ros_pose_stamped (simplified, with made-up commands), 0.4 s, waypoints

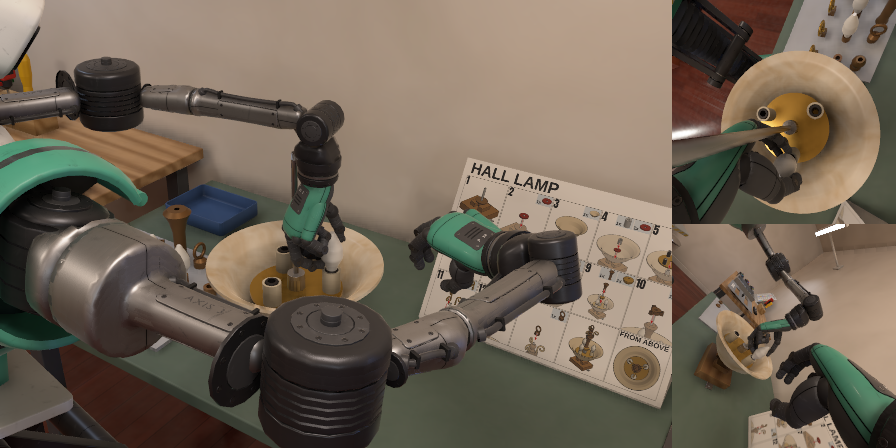R 490 -340 992, 34 47 -81, 0 87 50, 28, tips 15 25 124, 24 68 125, 6 69 125, -10 40 66, -21 39 60. L 526 -109 919, 54 -18 -82, 76 -30 57, 32, tips 21 -25 124, 24 -69 125, 6 -75 126, -11 -43 56, -22 -42 51. Base. Camera -200 -813 1504, 64 61 -47, 69 -72 1
right_pose: {position: {x: 0.4903, y: -0.3396, z: 0.9919}, orientation: {x: 0.046, y: 0.951, z: 0.256, w: 0.169}}
right_gripper: {position: 0.0281}
right_thumb: {thumb_x: 0.0150, thumb_y: 0.0251, thumb_z: 0.1241}
right_index: {index_x: 0.0239, index_y: 0.0677, index_z: 0.1251}
right_middle: {middle_x: 0.0062, middle_y: 0.0685, middle_z: 0.1253}
right_ring: {ring_x: -0.0097, ring_y: 0.0399, ring_z: 0.0659}
right_little: {little_x: -0.0211, little_y: 0.0387, little_z: 0.0599}
left_pose: {position: {x: 0.5263, y: -0.1091, z: 0.9187}, orientation: {x: 0.785, y: 0.542, z: 0.183, w: 0.238}}
left_gripper: {position: 0.0319}
left_thumb: {thumb_x: 0.0212, thumb_y: -0.0247, thumb_z: 0.1241}
left_index: {index_x: 0.0245, index_y: -0.0687, index_z: 0.1251}
left_middle: {middle_x: 0.0059, middle_y: -0.0746, middle_z: 0.1261}
left_ring: {ring_x: -0.0106, ring_y: -0.0430, ring_z: 0.0558}
left_little: {little_x: -0.0220, little_y: -0.0415, little_z: 0.0512}
base: {forward: 0.0000, left: 0.0000, turn_left: 0.000}

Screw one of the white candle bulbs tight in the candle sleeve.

right_pose: {position: {x: 0.4905, y: -0.3400, z: 0.9920}, orientation: {x: 0.046, y: 0.951, z: 0.256, w: 0.169}}
right_gripper: {position: 0.0285}
right_thumb: {thumb_x: 0.0151, thumb_y: 0.0249, thumb_z: 0.1241}
right_index: {index_x: 0.0239, index_y: 0.0673, index_z: 0.1250}
right_middle: {middle_x: 0.0062, middle_y: 0.0686, middle_z: 0.1253}
right_ring: {ring_x: -0.0097, ring_y: 0.0399, ring_z: 0.0658}
right_little: {little_x: -0.0208, little_y: 0.0386, little_z: 0.0600}
left_pose: {position: {x: 0.5267, y: -0.1098, z: 0.9555}, orientation: {x: 0.783, y: 0.544, z: 0.184, w: 0.239}}
left_gripper: {position: 0.0515}
left_thumb: {thumb_x: 0.0170, thumb_y: -0.0148, thumb_z: 0.1241}
left_index: {index_x: 0.0237, index_y: -0.0819, index_z: 0.1253}
left_middle: {middle_x: 0.0061, middle_y: -0.0821, middle_z: 0.1252}
left_ring: {ring_x: -0.0106, ring_y: -0.0410, ring_z: 0.0618}
left_little: {little_x: -0.0220, little_y: -0.0405, little_z: 0.0542}
